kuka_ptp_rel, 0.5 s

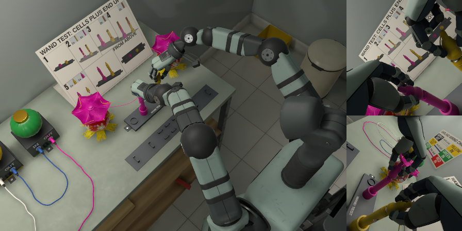R joints 122 13 26 59 -24 -44 -49, 644 -50 973, 9 21 -97, 36 90 23, 15, tips 13 24 105, 20 52 105, 6 53 106, -8 36 48. L joints 143 -9 26 88 28 -4 10, 635 48 974, 24 2 -97, -97 -5 -24, 14, tips 12 -24 105, 21 -51 106, 5 -51 106, -8 -36 48. Torso joints 620. Base. Camera 53 430 2010, 36 -34 -87, -71 -70 -3

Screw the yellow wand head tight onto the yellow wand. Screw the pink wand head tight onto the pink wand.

R: PTP_REL {A1 0.01, A2 0.72, A3 -0.51, A4 2.26, A5 -0.80, A6 2.43, A7 -0.96}
R: GRIP(0.0)
L: PTP_REL {A1 -0.84, A2 -0.25, A3 -0.18, A4 -0.77, A5 -0.05, A6 -0.70, A7 -0.23}
L: GRIP(0.6)
